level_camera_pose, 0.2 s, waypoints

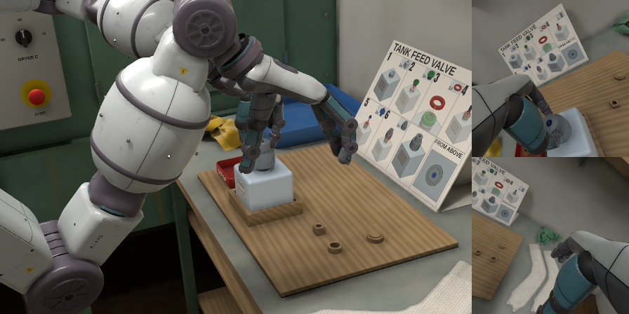R 56 408 856, 1 100 0, 98 -1 18, 119, tips 21 -13 152, 30 130 154, 6 130 155. L 14 560 1251, -2 100 1, -86 -1 -51, 18, tips 21 -30 153, 23 -82 155, 9 -55 79. Base. Camera 732, -3 43 90, 100 7 0
R514602464501600500598499518119t500500500i500500500m500500500 L503640563498600501414499449018t500500500i500500500m500500500 B500500500

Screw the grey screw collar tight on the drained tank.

R514602464500600500598500518119 L504640562500600499401500484003t501485497i502516496m500499499 B500501500
